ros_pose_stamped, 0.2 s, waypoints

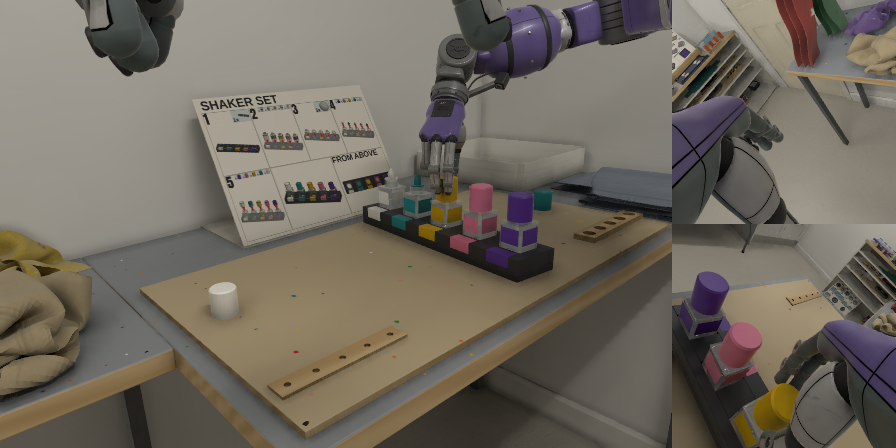R 380 -360 115, 0 0 -100, 26 97 0, 45, tips 15 17 124, 24 77 125, 6 77 125, -10 40 66. L 430 329 331, 0 1 -100, -94 -34 0, 96, tips 15 12 123, 21 -106 124, 4 -106 125, -13 -107 122. Base. Camera 389 512 318, 20 -93 -30, -98 -20 -5
right_pose: {position: {x: 0.3803, y: -0.3599, z: 0.1155}, orientation: {x: 0.129, y: 0.992, z: -0.002, w: 0.000}}
right_gripper: {position: 0.0453}
right_thumb: {thumb_x: 0.0151, thumb_y: 0.0168, thumb_z: 0.1239}
right_index: {index_x: 0.0239, index_y: 0.0772, index_z: 0.1251}
right_middle: {middle_x: 0.0062, middle_y: 0.0771, middle_z: 0.1251}
right_ring: {ring_x: -0.0098, ring_y: 0.0405, ring_z: 0.0661}
left_pose: {position: {x: 0.4304, y: 0.3293, z: 0.3315}, orientation: {x: -0.817, y: 0.576, z: 0.001, w: 0.003}}
left_gripper: {position: 0.0960}
left_thumb: {thumb_x: 0.0150, thumb_y: 0.0120, thumb_z: 0.1231}
left_index: {index_x: 0.0211, index_y: -0.1057, index_z: 0.1242}
left_middle: {middle_x: 0.0040, middle_y: -0.1062, middle_z: 0.1253}
left_ring: {ring_x: -0.0125, ring_y: -0.1069, ring_z: 0.1215}
base: {forward: 0.0000, left: 0.0000, turn_left: 0.000}

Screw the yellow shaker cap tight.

right_pose: {position: {x: 0.3806, y: -0.3588, z: 0.1155}, orientation: {x: -0.110, y: 0.994, z: 0.002, w: 0.001}}
right_gripper: {position: 0.0454}
right_index: {index_x: 0.0238, index_y: 0.0766, index_z: 0.1251}
right_middle: {middle_x: 0.0063, middle_y: 0.0771, middle_z: 0.1250}
right_ring: {ring_x: -0.0098, ring_y: 0.0405, ring_z: 0.0662}
left_pose: {position: {x: 0.4305, y: 0.3295, z: 0.3313}, orientation: {x: -0.817, y: 0.576, z: 0.001, w: 0.003}}
base: {forward: 0.0000, left: 0.0003, turn_left: 0.000}
